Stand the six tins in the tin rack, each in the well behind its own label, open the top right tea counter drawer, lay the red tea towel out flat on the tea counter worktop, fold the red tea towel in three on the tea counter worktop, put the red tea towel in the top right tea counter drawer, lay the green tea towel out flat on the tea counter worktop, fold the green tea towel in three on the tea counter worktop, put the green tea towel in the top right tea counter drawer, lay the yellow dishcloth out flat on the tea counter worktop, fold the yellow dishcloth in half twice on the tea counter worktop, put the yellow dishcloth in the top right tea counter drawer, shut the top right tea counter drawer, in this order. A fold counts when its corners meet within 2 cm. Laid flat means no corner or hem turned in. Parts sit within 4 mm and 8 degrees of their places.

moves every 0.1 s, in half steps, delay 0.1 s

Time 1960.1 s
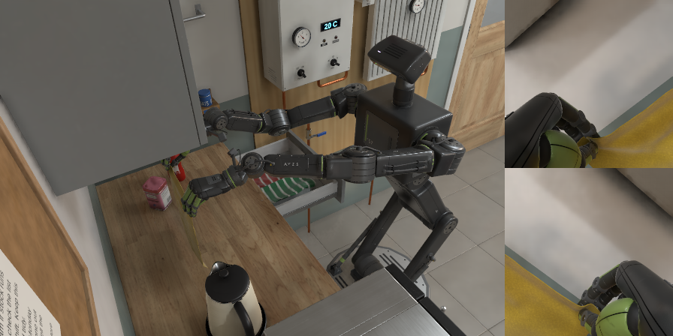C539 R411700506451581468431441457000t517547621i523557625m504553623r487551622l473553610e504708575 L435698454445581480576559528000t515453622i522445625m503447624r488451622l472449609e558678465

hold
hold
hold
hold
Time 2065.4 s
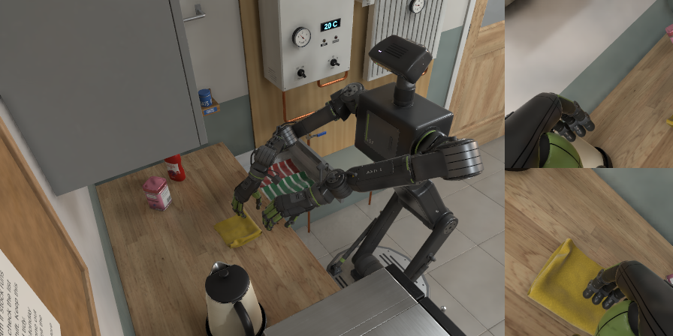C539 R473760507507600505413509452047t515516625i521578626m504578625r488578622l473580609e511734587 L500713449463593498593537508045t515483624i521423625m504423625r487422622l473421609e610649431

R508510495 L549462460500486493500e553500486
R505518496 L550464458501486491500t500499500l500501500e553514479
R504522498 L553466457503488492500i500501500e554526475
R503522499 L554468456503488492500t500499500r500501500e553536472
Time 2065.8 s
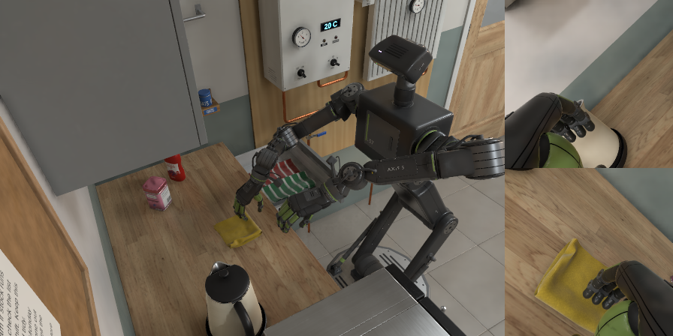C539 R474763506508600505413509452047t515516625i521578626m504578625r488578622l473580609e512736586 L511705440469595495593532517044t515482624i521423625m504424625r488423622l473421609e623652427

R502522501 L553470453501488491500m500501500e549542471
R501520503 L554472451500486493500e543546473
R501520503 L555474450500486493500i500501500e541546476
R501520503 L553478453500488493500e536544480
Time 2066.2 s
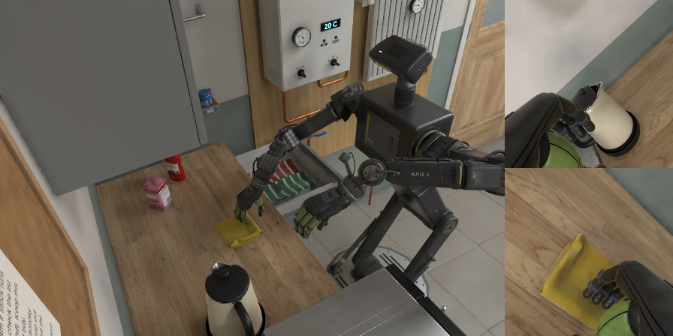C539 R475768506507600505413509452047t515516625i521578626m504578625r488578622l473580609e513738587 L523699429474596493593527526042t515481624i521424625m504424625r488424622l473422609e634662421

L532486471500492496500e518526490
R501502503 L513494491e502508497
hold
R500498504
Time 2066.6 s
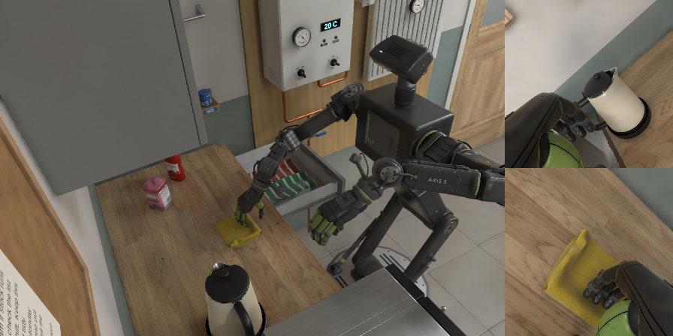C539 R475770506507600505413509452047t515516625i521578626m504578625r488578622l473580609e514738587 L528697423477597492592524531042t515481624i521425625m504425625r488424622l473422609e637665419

hold
hold
hold
hold
hold
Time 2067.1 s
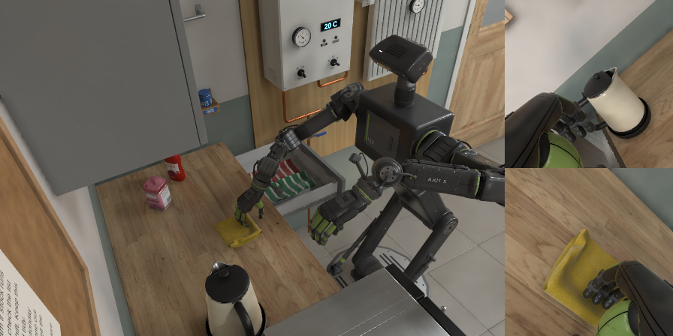C539 R475770506507600505413509452047t515516625i521578626m504578625r488578622l473580609e514738587 L528697423477597492592524531042t515481624i521425625m504425625r488424622l473422609e637665419

L500496504
hold
L500496504
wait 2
R500500504
R500500504498498499500
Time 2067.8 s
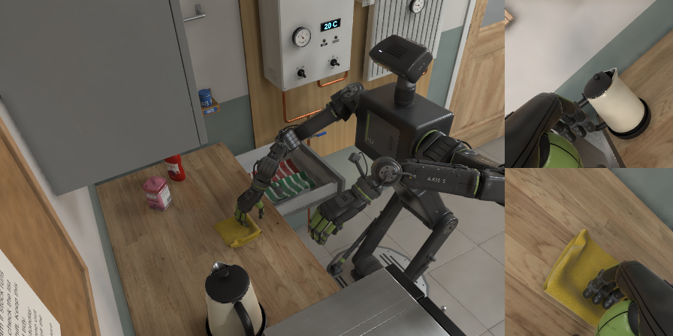C539 R475770506507600505413509452047t515516625i521578626m504578625r488578622l473580609e514738587 L528697423477597492592524531042t515481624i521425625m504425625r488424622l473422609e637665419

hold
R502502504
hold
Ri500500499
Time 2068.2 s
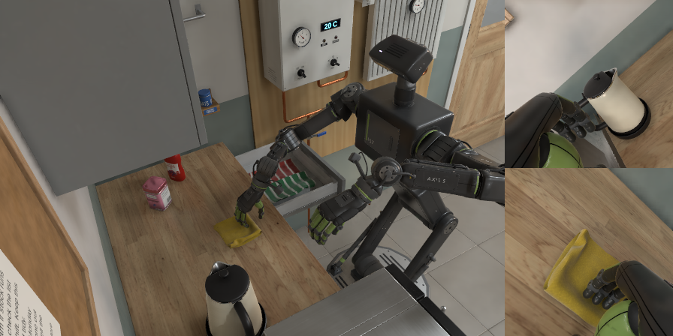C539 R475770506508600504413509451047t515516625i521578625m504578625r488578622l473580609e514738588 L528697423477597492592524531042t515481624i521425625m504425625r488424622l473422609e637665419

hold
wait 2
R514500508
R527500514501502498500
R532500517501504498500
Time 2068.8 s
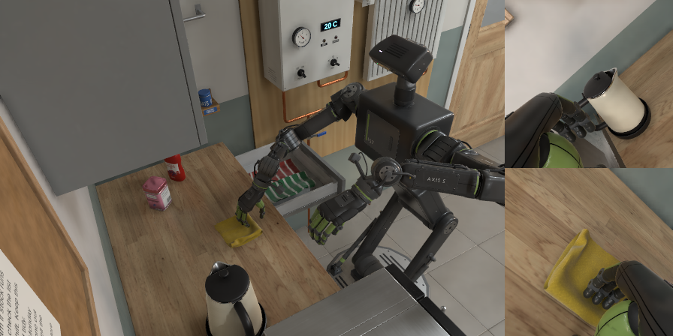C539 R477770507508600504413509451047t515516625i521578625m504578625r488578622l473580609e515739589 L528697423477597492592524531042t515481624i521425625m504425625r488424622l473422609e637665419

R533500518500504500500
R533500518500504500500
R533500518501504498500i499499501
R532500517
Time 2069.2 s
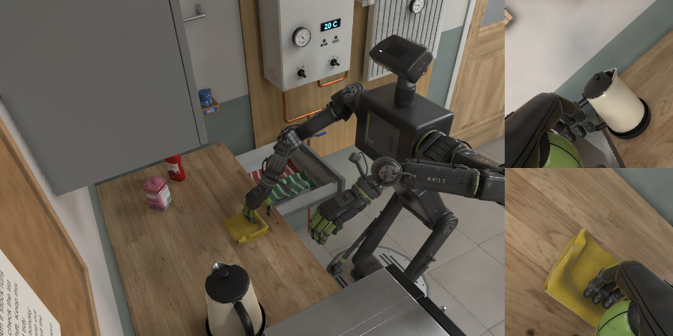C539 R484770510508600504412509454047t515516625i521578625m504578625r488578622l473580609e516742592 L528697423477597492592524531042t515481624i521425625m504425625r488424622l473422609e637665419

R532500517501502498500
R532502520i500499500
R532502520
R533502518500502500500
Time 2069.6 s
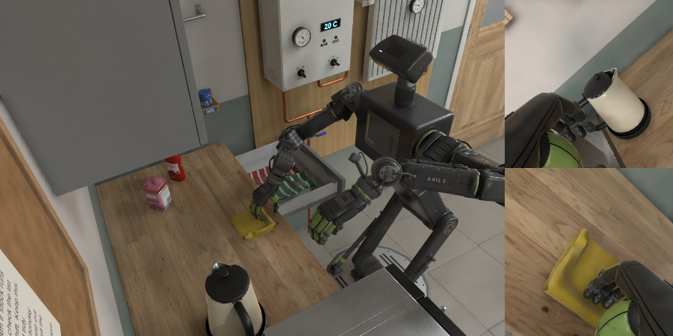C539 R490770514508600504411509455047t515516625i520578626m504578625r488578622l473580609e518743596 L528697423477597492592524531042t515481624i521425625m504425625r488424622l473422609e637665419

R533502518
R531502519499502502500
R529502518498500503500i501499499
R524504515497500505500
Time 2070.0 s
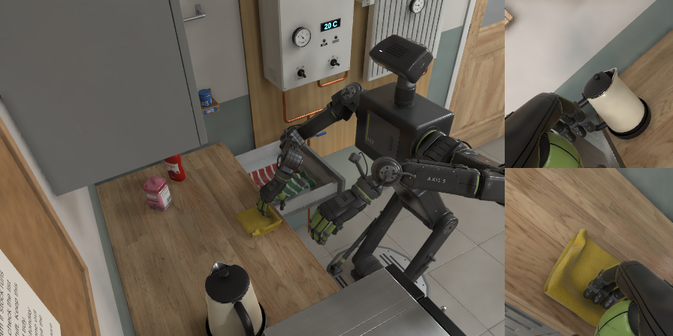C539 R496770517506600503410506456047t515516625i521577625m504578625r488578622l473580609e520746599 L528697423477597492592524531042t515481624i521425625m504425625r488424622l473422609e637665419

R519504514495500508500i501500500
R514504511494500510500e506504520
R512504507495500511500i500501500
R510504506495500511500
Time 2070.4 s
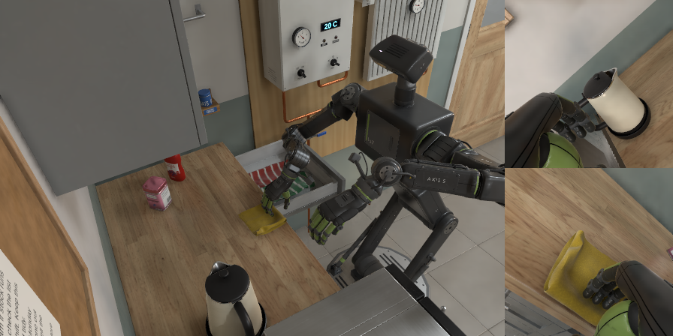C539 R499771519498600499410497456047t515516625i522578625m504578625r488578622l473580609e521747603 L528697423477597492592524531042t515481624i521425625m504425625r488424622l473422609e637665419

R510506506494500510500t500499499m500501500l500501500
R508506505494500510500
R508504505494500510500t500499500i499500500
R508504505495500511500m500499500
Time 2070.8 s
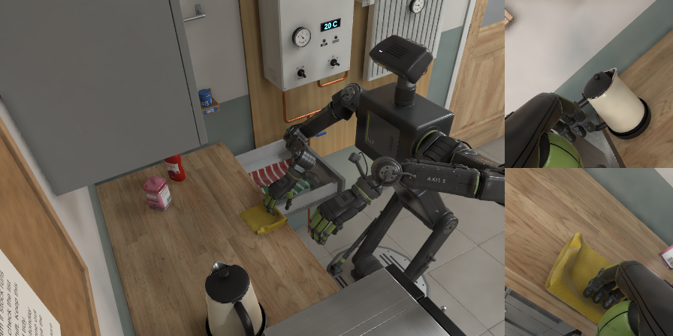C539 R500772519489599495411488456049t515515624i521578625m504580625r488578622l473581609e524749606 L528697423477597492592524531042t515481624i521425625m504425625r488424622l473422609e636665419

R508506505495500511500r500501500
R506504506494500510500
R506504506494500510500
R508504505494500510500m500498501
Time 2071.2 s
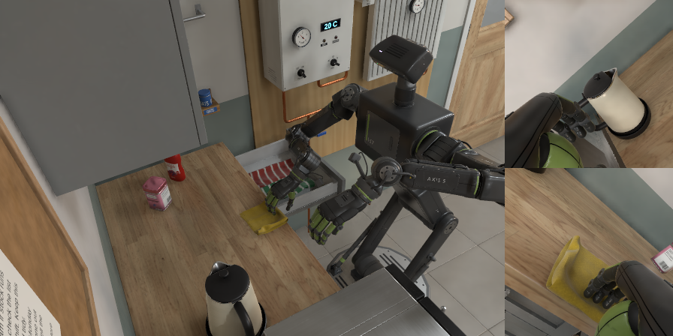C539 R501773520482598491412480457049t515515625i521578625m504580625r488579622l473581609e525750609 L528697423477597492592524531042t515481624i521425625m504425625r488424622l473422609e636665419

R508504505495500511500
R508506505495500511500
R508506505494500510500i500500501
R507506507494500510500
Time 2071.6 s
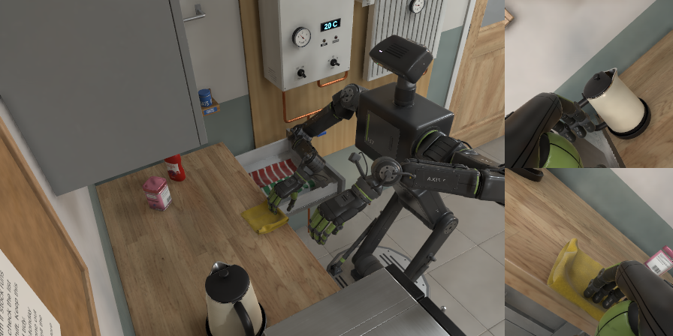C539 R503773520473595487415470458050t515515625i521579625m504580626r488579622l473581609e528752612 L528697423477597492592524531042t515481624i521425625m504425625r488424622l473422609e636665419

R506506506494500510500m500497499
R507506504494500510500m500496499
R508506505495500511500i501500499
R508506505495500511500
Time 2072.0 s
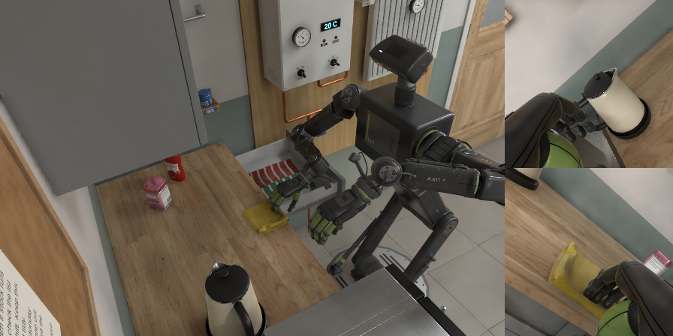C539 R504774521465592483418461459049t515515625i521579626m504579625r488579622l473581609e531753615 L528697423477597492592524531042t515481624i521425625m504425625r488424622l473422609e636665419

R507506504494500510500
R506506506494500510500
R506506506495500511500t500499500l500501500e507500511
R507506504495500511500
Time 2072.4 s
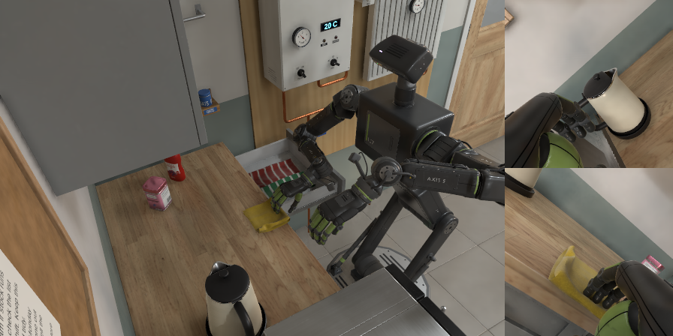C539 R504775521457588479421452461049t515515625i521579625m504579625r488579622l473581609e534754617 L528697423477597492592524531042t515481624i521425625m504425625r488424622l473422609e636665419

R507504504494500510500
hold
hold
hold
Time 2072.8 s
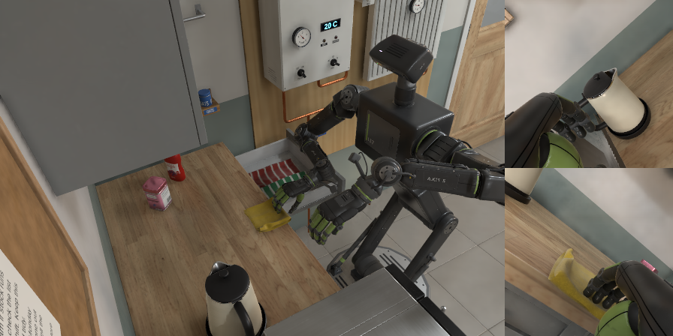C539 R505775521453585477424447462050t515514625i521579625m504579625r488579622l473582609e535755618 L528697423477597492592524531042t515481624i521425625m504425625r488424622l473422609e636665419

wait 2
R499502502496500507500t501503499i499499500m500498499r500495500l500494500
R497504501494500513500t501510499i499496500m500497499
R497504501493500515500t501505500i500498500m500499500r500495500
R497502501492500516500t501511499i500494500m500496500r500497500l500497500
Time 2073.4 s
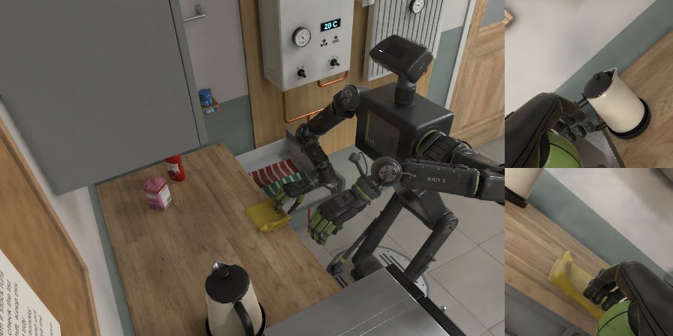C539 R504776521447580474428440464041t516521624i521577625m504577625r488574622l473576609e537756619 L528697423477597492592524531042t515481624i521425625m504425625r488424622l473422609e636665419

R497502501492500516500t500501500i500499500m500500501
R497502501492500514500t500509499i500494500m500497500r500498500l500498500
R497500501493500512500t499498501i500496500m500496500
R498498499494500513500t499500501i500496500m500495500r500496500l500496500
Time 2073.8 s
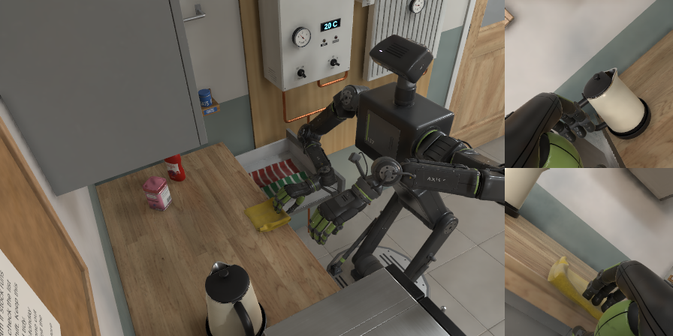C539 R503776521438573469435431468031t516527624i521573625m504574625r488572622l473574609e539757620 L528697423477597492592524531042t515481624i521425625m504425625r488424622l473422609e636665419

R498498499495500511500i500496500m500495500
R496498500495500508500t500502500i500496500m500495500r500496500l500496500
R497496501497500505500i500496500m500495500
R497496501t500505499i500498500m500499500r500496500l500497500
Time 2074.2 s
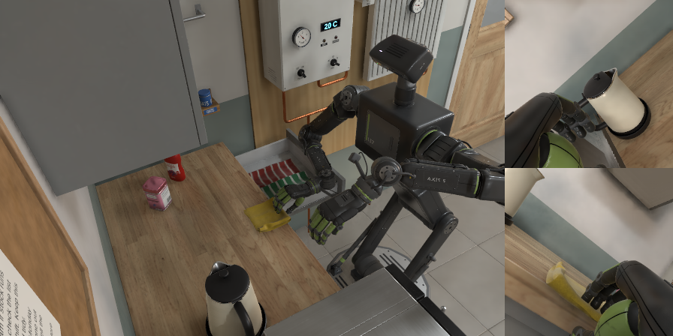C539 R502775520434567467440426470027t515527624i521568625m504568625r488567622l473569609e540757620 L528697423477597492592524531042t515481624i521425625m504425625r488424622l473422609e636665419

R497496501t501514497i500494499m500497499l500497500
R497494501t500504500i500496500m500495500r500496500l500496500
R497494501500500496500i500496500r500498500
R497494501504500490500t499498501i500497500m500496500r500497500l500497500
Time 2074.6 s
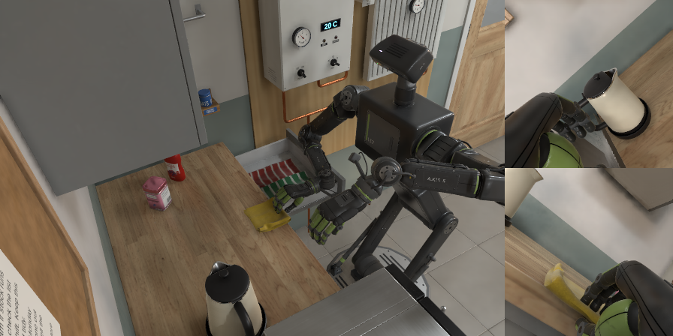C539 R502775520434568467439427470016t515533624i521564625m504565625r488563622l473565609e539757620 L528697423477597492592524531042t515481624i521425625m504425625r488424622l473422609e636665419

R497492501506500487500t500503499m500498499r500496500l500496500
R497492501507500488500t501513496i500493498m500496498r500496500l500496500e483492494
R497492501508500486500t500502500i500499500m500499500r500497500
R500492500507500485500t501508497i500495498m500497499
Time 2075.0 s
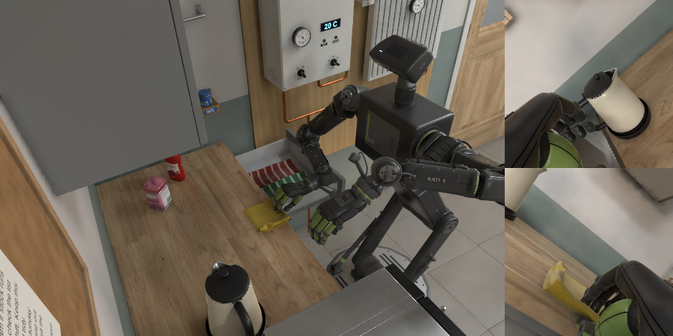C539 R501774520441576471432435466007t516540622i521560625m504562624r488559622l473561609e536756618 L528697423477597492592524531042t515481624i521425625m504425625r488424622l473422609e636665419

R500490500507500485500t502516493i499490496m500495498r500498500l500499500
R499490502507500485500t502520491i499488496m500493498l500499500
R499490502505500489500
R502492501503500492500l500499500
